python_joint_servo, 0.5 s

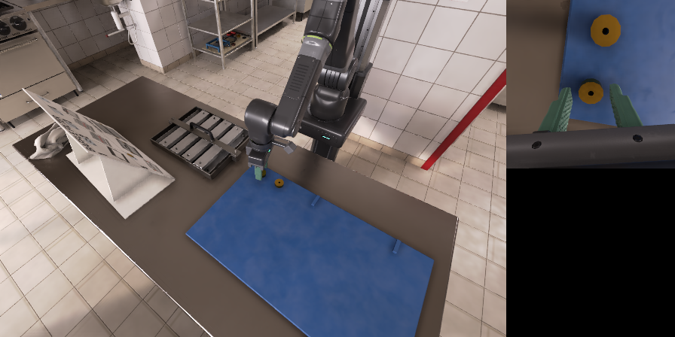R joints -4 40 94 0 46 -101, 524 -36 913, 0 0 -100, 97 25 0, 44. Torso joints 480. Base. Camera 923 223 1510, -51 -37 -78, -57 82 -2
arm.servo_j([-0.062, 0.692, 1.647, 0.006, 0.801, -1.766])
arm.gripper.move(0.044)
torso.move(0.480)
base.move(0.000, 0.000, 0.000)

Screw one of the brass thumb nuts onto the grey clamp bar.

arm.servo_j([-0.067, 0.714, 1.656, -0.005, 0.767, -1.752])
arm.gripper.move(0.004)
